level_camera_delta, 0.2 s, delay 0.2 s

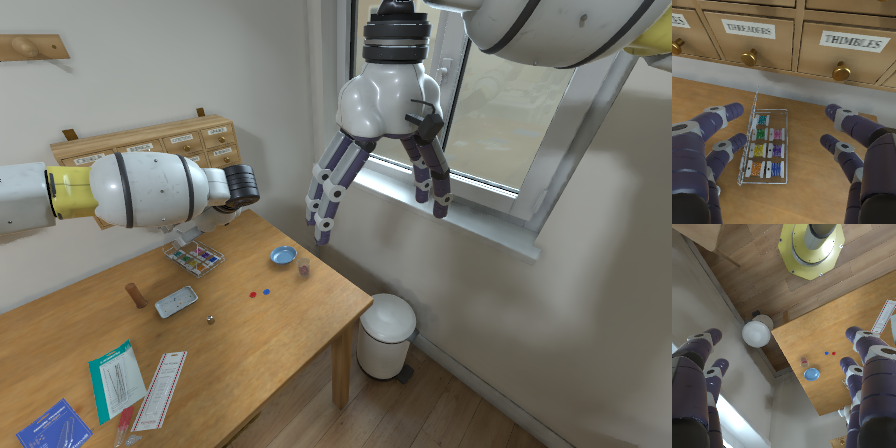R 77 267 409, 0 100 0, -94 0 -33, 202, tips 29 -117 235, 29 116 235, -29 116 235, -29 -116 235. L -463 515 719, -67 62 41, 53 1 85, 135, tips 29 81 235, 29 -80 235, -29 -81 235, -29 80 235. Camera 647, 0 59 81, 100 0 0

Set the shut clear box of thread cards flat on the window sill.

R500500500500500500500 L523534536502501500501t500500500i500500500m500500500r500500500
